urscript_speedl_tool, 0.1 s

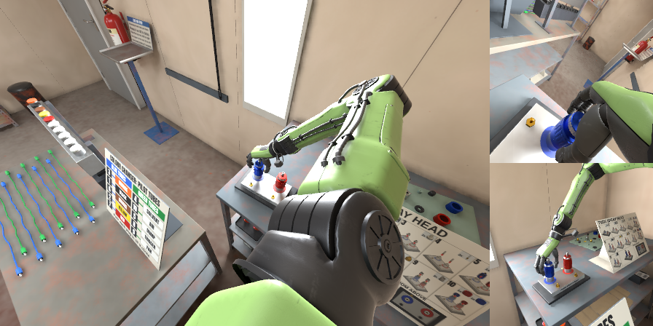R 60 649 517, 1 100 1, -86 0 51, 58, tips 15 10 124, 24 83 126, 6 83 125, -10 40 66. Base. Head -52 50. Camera 1586, 0 77 64, 100 0 0

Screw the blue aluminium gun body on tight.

speedl(in_tool([0.005, -0.003, -0.008, -0.03, -0.20, -0.54]), a=5)
rq_move(101)
set_thumb([0.000, 0.000, 0.000])
set_index([0.000, 0.000, 0.000])
set_middle([0.000, 0.000, 0.000])
set_ring([0.000, 0.000, 0.000])
set_base([0.000, 0.000, 0.00])
set_head([0.00, 0.00])
